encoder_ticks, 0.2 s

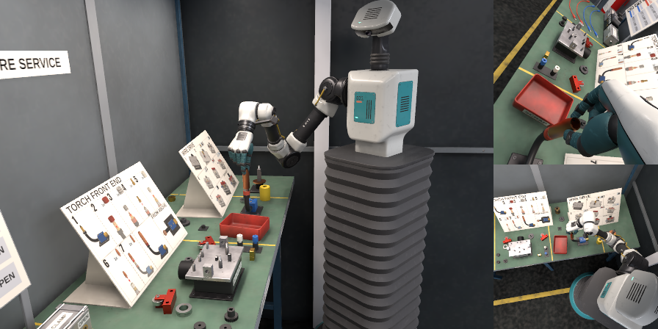R joints 15 31 132 48 -102 1, 421 -251 198, -1 0 -100, 86 50 -1, 6, tips 15 33 124, 16 63 125, 7 44 63, -10 43 56, -22 42 51. Torso joints 456. Base. Camera 1255 820 600, -59 -76 -27, -78 63 -4
2219,2403,3550,2593,888,2056,6,15,33,124,16,63,125,7,44,63,-10,43,56,-22,42,51,456,0,0,2048

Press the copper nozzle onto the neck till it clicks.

2216,2402,3548,2591,890,2054,0,17,50,119,18,47,119,7,44,63,-10,43,56,-21,42,51,456,0,0,2048
